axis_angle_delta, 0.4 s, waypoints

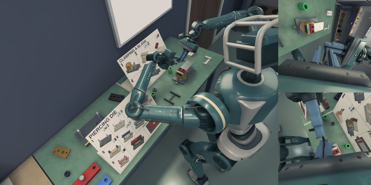R 439 -8 1056, -1 56 -83, 100 2 0, 6. L 437 31 1074, 0 -82 -58, 0 -58 82, 24. Base. Camera -170 618 1814, 57 -28 -77, -56 -82 -12

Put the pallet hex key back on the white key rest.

right position: 0.1 -4.3 -1.2; rotation: -0.14 -0.12 0.98 17.2; gripper: 0.0
left position: 0.0 3.9 6.5; rotation: 0.65 0.56 0.52 0.7; gripper: 2.4
base: 0.0 0.0 0.0
